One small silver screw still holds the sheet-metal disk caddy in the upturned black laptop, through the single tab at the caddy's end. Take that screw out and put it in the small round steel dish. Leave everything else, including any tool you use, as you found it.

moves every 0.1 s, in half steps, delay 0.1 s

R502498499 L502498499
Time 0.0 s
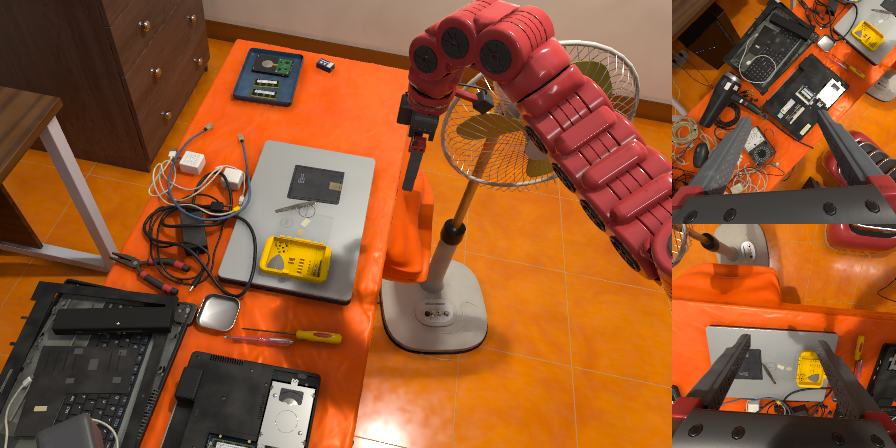C553 R541668408500600500480500402080e576605374 L469613265473590535579499562080e529573224

R493506499500492504500
R479518500500480509500e507528517
R460534497503460519500
R439548492505440527500
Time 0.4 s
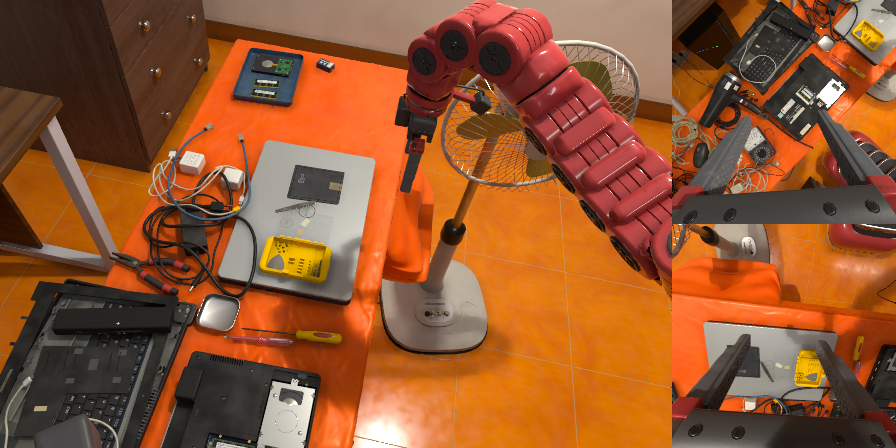C553 R539669408498600500485500401080e576606375 L469613265474590535579499562080e528573224

R425558484513424536500
R419562473520410541500 L504498498
R421558463529404546500
R426552452537402548500
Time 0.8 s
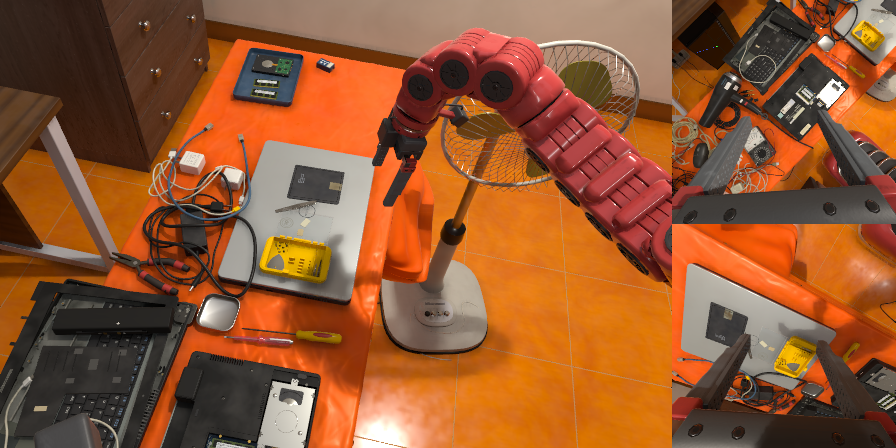C553 R528678406481598503524507403080e581616377 L469613265474590535579499561080e528573224

R436542441544402547500
R446534434550404546492
R454524427554406546500
R462518421561410544484
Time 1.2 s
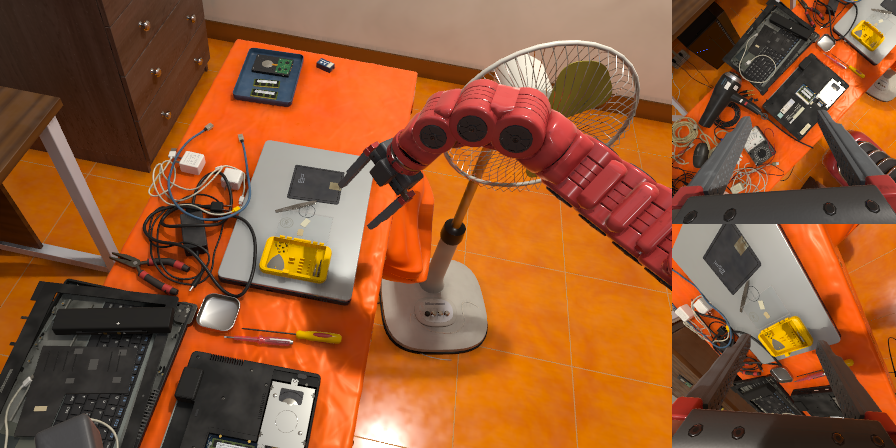C553 R518685398457590508563536431080e592629374 L469613265474590535579499561080e528573224

R471512418567414543500
R476506413571416543490
R482504412578420542500
R486502407583424539492
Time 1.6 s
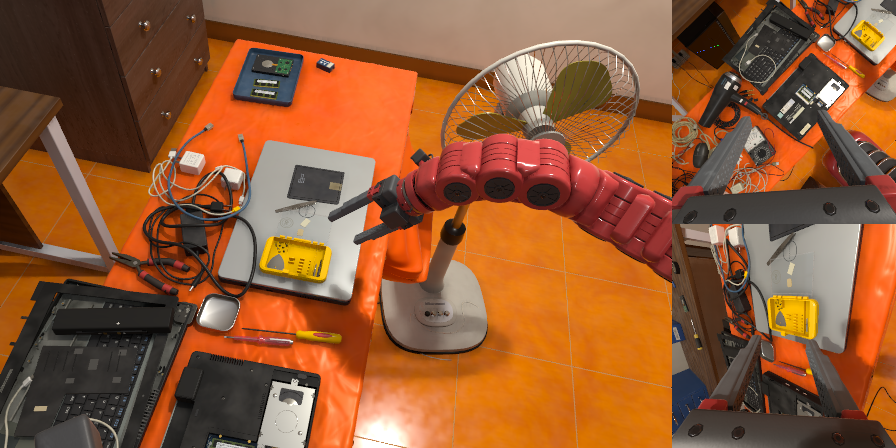C553 R513687386435575512572566481054e605639368 L469613265474590535579499561080e528573224

R494504410591428537500e574548455
R499502410596432534495
R504506411601434531500
R510508413607436529500
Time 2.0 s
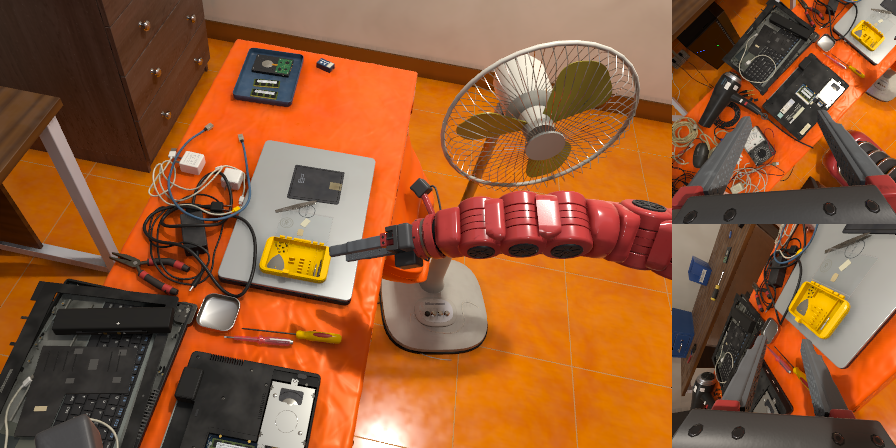C553 R511688374418555515556573539041e616646361 L469613265474590535579499561080e528573224

R518518415609440525500
R522526420607444521500
R525534429599450519500
R526540438588458516500
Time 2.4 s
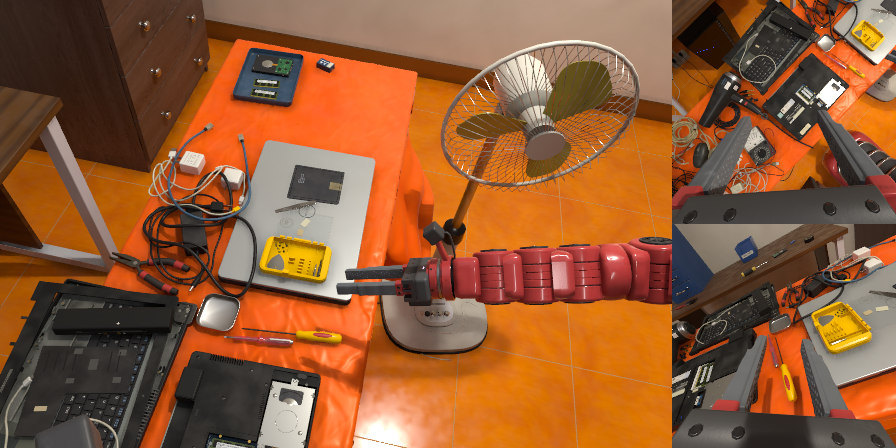C553 R513691362408536514529541586041e625656353 L469613265474590535579499561080e528573224

R523542451572466511500
R519540460557476508500
R513528470538484507500
hold
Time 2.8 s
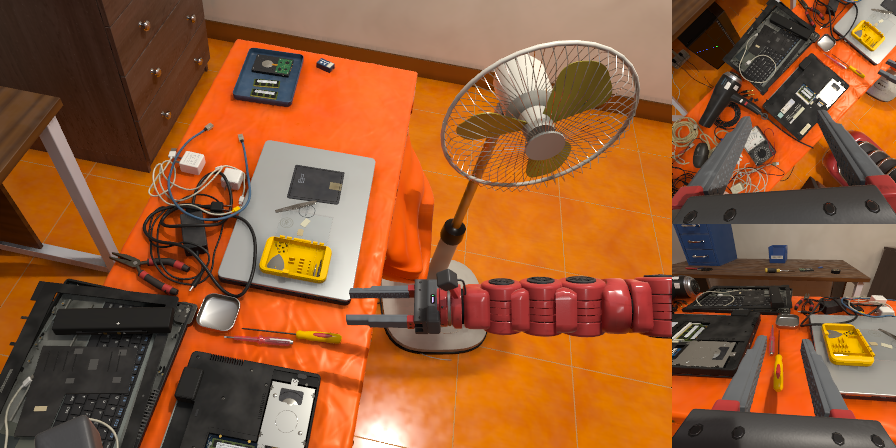C553 R516697354404525509511506599041e630665344 L469613265474590535579499561080e528573224

hold
hold
R502496499500498500500
hold
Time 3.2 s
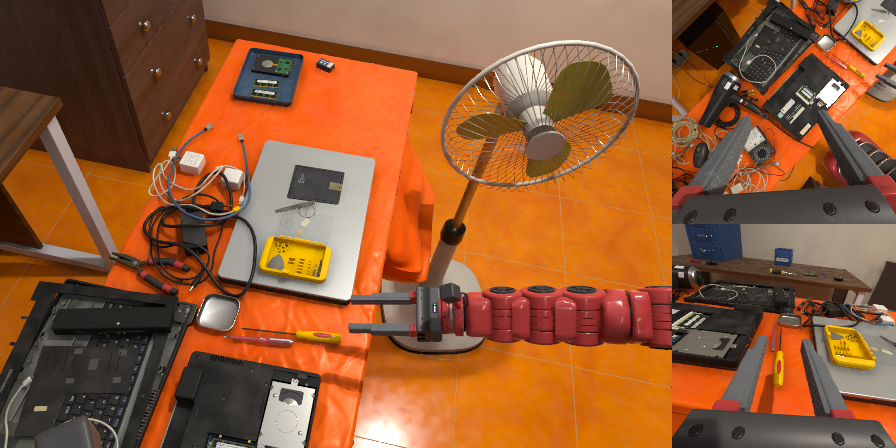C553 R517698353403523508509500600041e631668340 L469613265474590535579499562080e528573224

hold
hold
R502504499 L503502501
R502518499e496518502 L503516501e498518501
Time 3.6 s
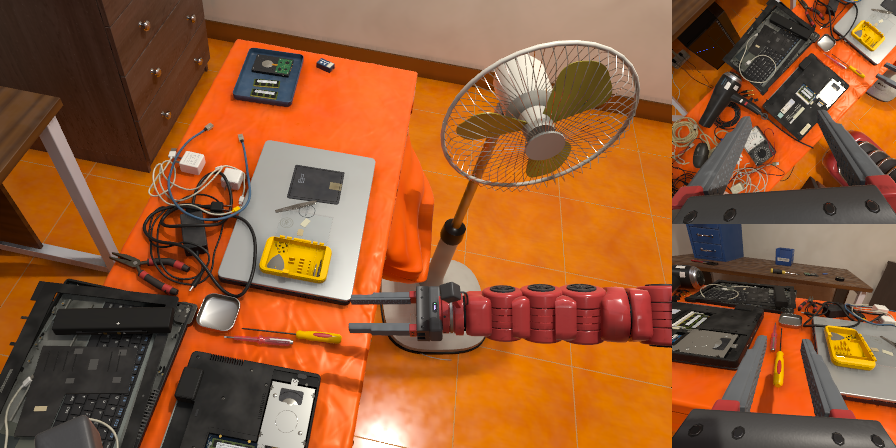C553 R517698353403524508508500600041e631668341 L469613265474590535579499561080e528573224

R503536501e496536500 L503536501e500538500
R501556502e496552500 L504556498e500556500
R501562502e496560497 L502564499e500562500
R500562500e496562497 L502562499e500562500
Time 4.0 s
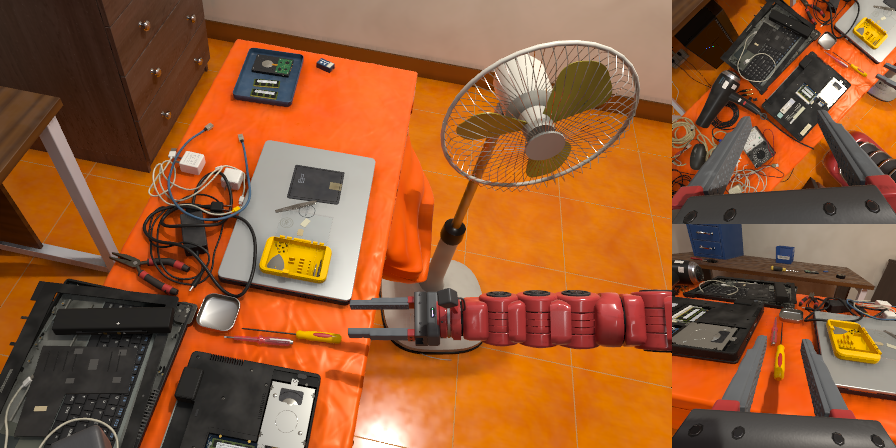C553 R517704353403523508508500600041e630672341 L470619265474590535579499561080e529577224

R503556501e498560501 L502554499e497558499
R503540501e501550506 L504538498e495546498
hold
R502508499 L503508501
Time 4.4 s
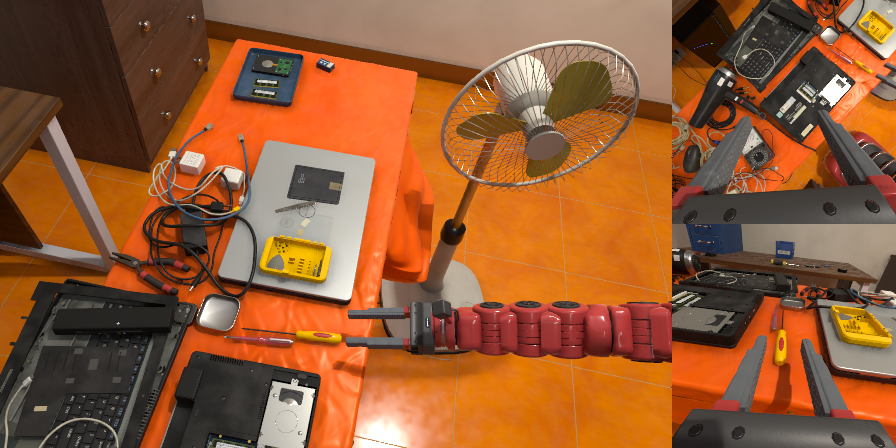C553 R517713353403524508508500600041e630681341 L469627265474590535579499562080e529586224

hold
hold
hold
hold
R491508500501500502500
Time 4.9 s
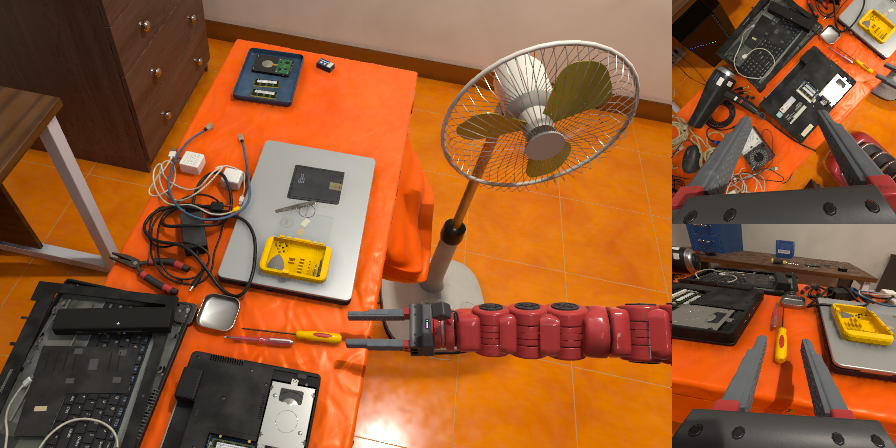C553 R517713353403524508508500600041e631683341 L469628265474590535579499562080e528588224

R481518503501500506500
R468530504502500517500
R462536505503500526500
R459536500502500533500
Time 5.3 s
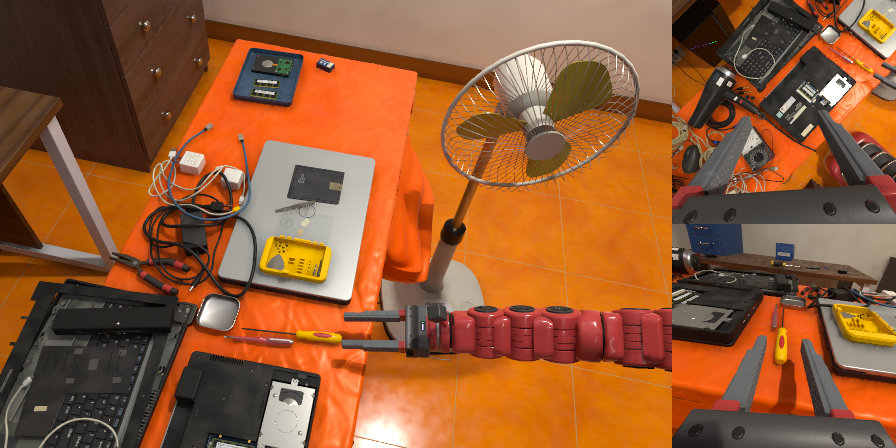C553 R514716354403521508508500600041e628685339 L470628265473590535579499561080e528588224

R459532495502500533500
R463524495502500524500
R470516496
R481508499
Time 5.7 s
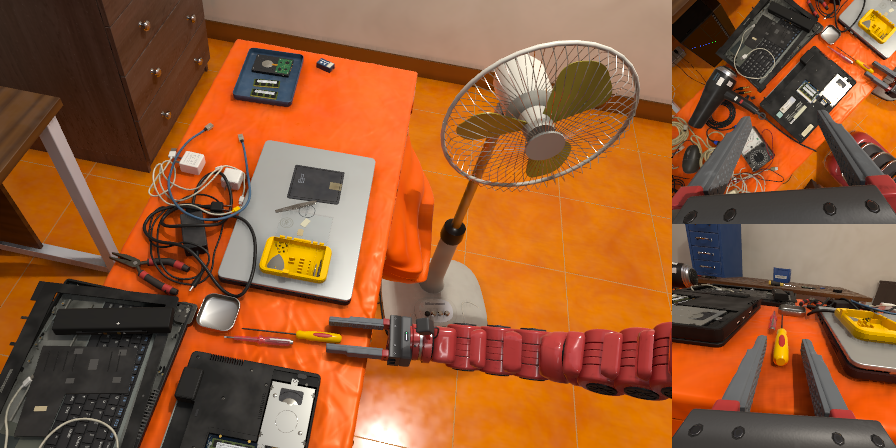C553 R508721354400504509509500600041e615691332 L469628265473590535579499562080e528588224

hold
R497500499500498500500
R499498498500498500460
R500498500
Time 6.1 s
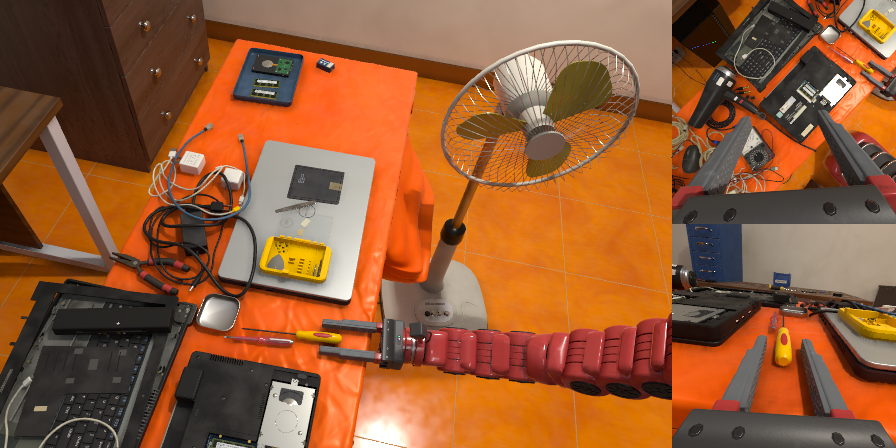C553 R506723353400501509509500600041e611691332 L469628265474590535579499562080e528588224

hold
hold
hold
hold
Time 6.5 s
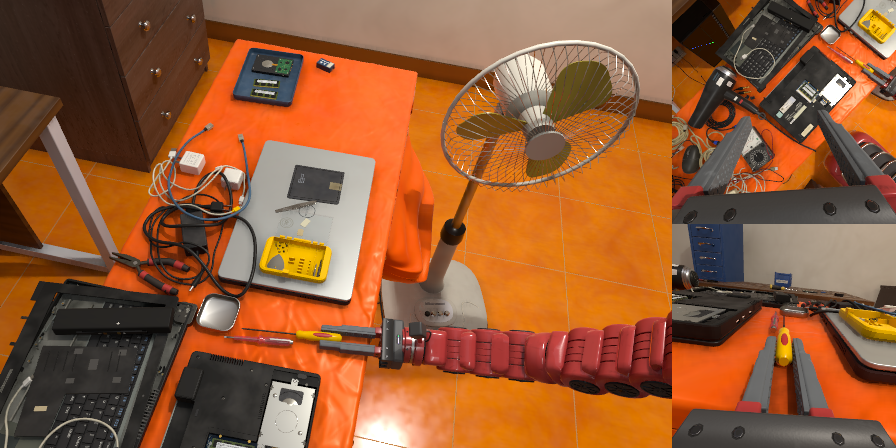C553 R505723353400502508508500600018e610691332 L469628265474590535579499561080e528588224

R502494499
R500486500
R502472499
R503450501
R503436501
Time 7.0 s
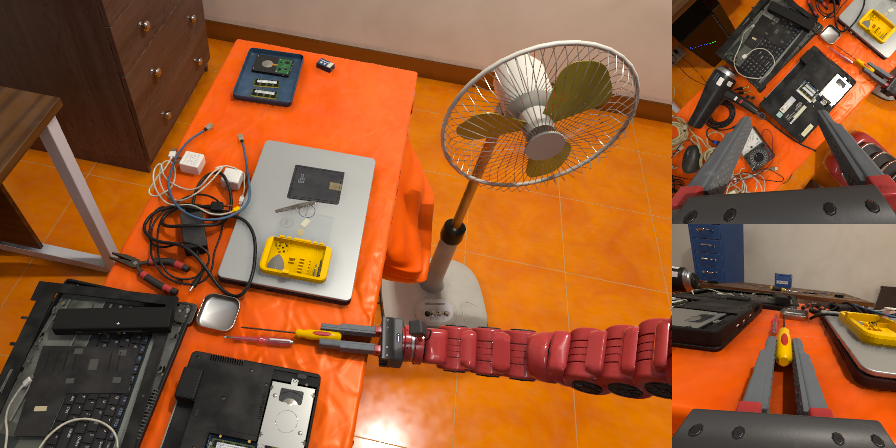C553 R505720353400502508508500600018e611691332 L469628265474590535579499561080e528588224

R503440501
R502462499
R502484499499502503500
hold
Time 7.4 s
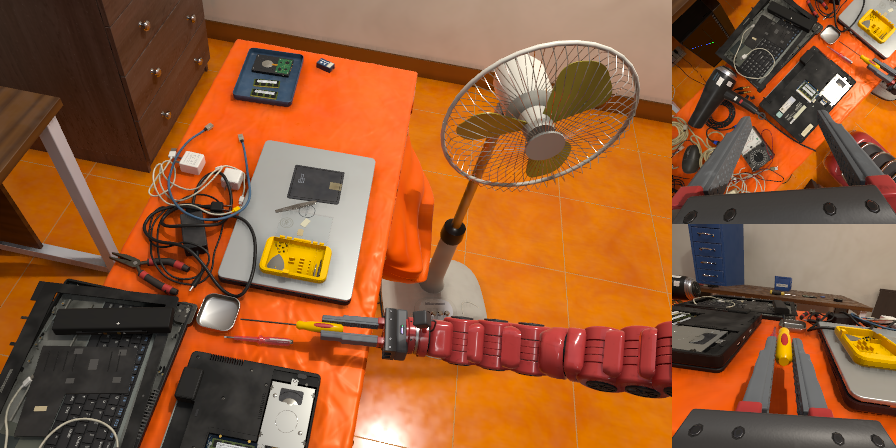C553 R505713353400502508508500600018e616690333 L470628265474590535579499561080e528588224

hold
hold
R503496501
hold
R496488497491502500500
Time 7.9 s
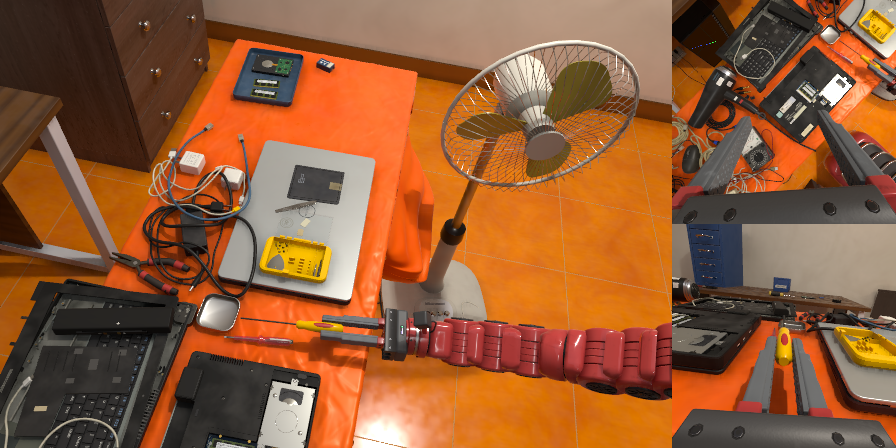C553 R505713353400501508508500600018e616690332 L469628265474590535579499561080e528588224

R485474490475508500500
R468454479447514499500
R449434469419522501500
R433426466395528500500
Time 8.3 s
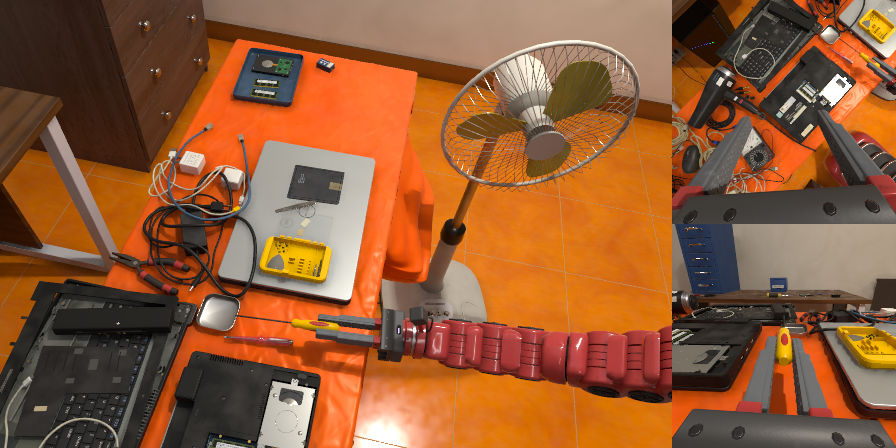C553 R502709352401503512512515598018e615689330 L469628265474590535579499561080e528588224

R425422466384532499500
R419424469378534498500
R419432473379534495500e394442410
R422440481380534492500e379422402
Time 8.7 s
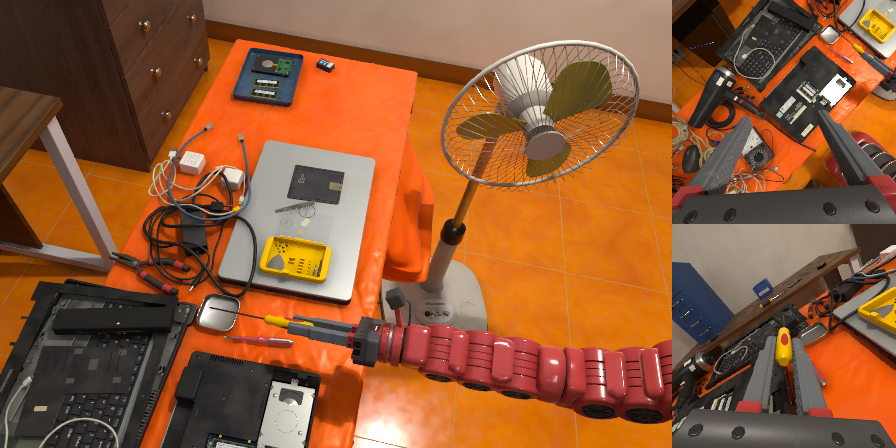C553 R491698347404514524527567570018e607685321 L469628265474590535579499561080e528588224

R423442485383534491500
R426442490386532487500
R433446493391532484500
R439446497397532478500
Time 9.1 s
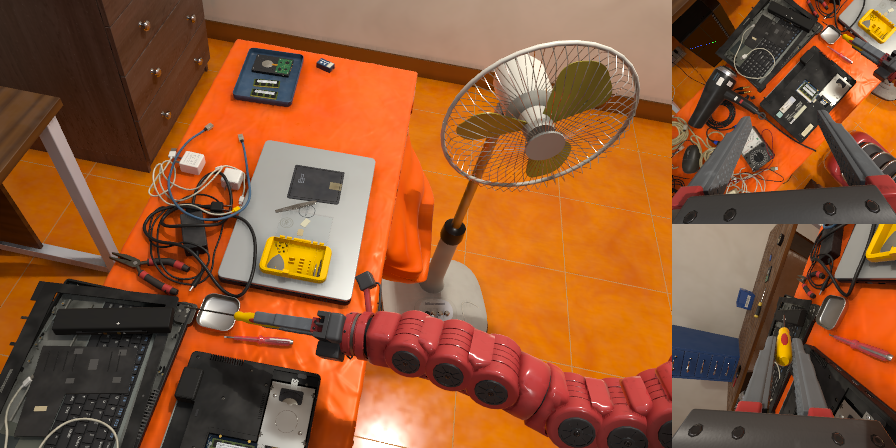C553 R479690345410534526538592513018e588672306 L469628265474590535579499562080e528588224

R446446497402534474500e386372528
R459446500408534468500
R472450499414536463500
R483452498422538458500
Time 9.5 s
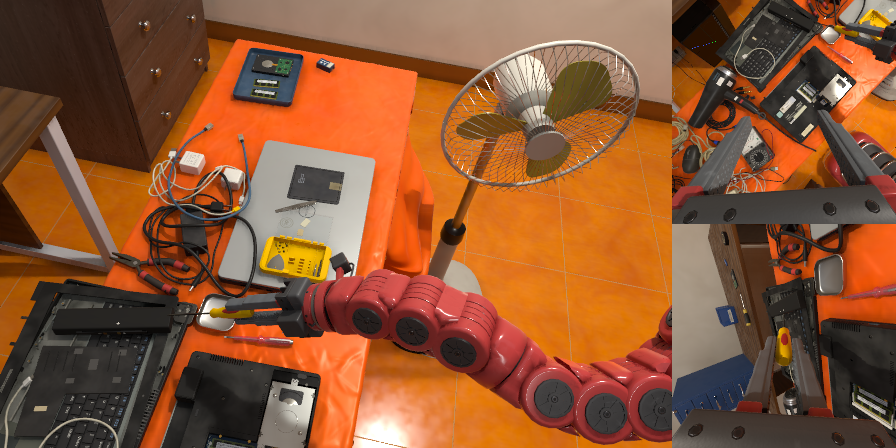C553 R470683344419556518546579459018e571652307 L469628265473590535579499562080e528588224

R494448497430538454500
R506444494438540449500
R520446491447538445500
R534446486456540440500
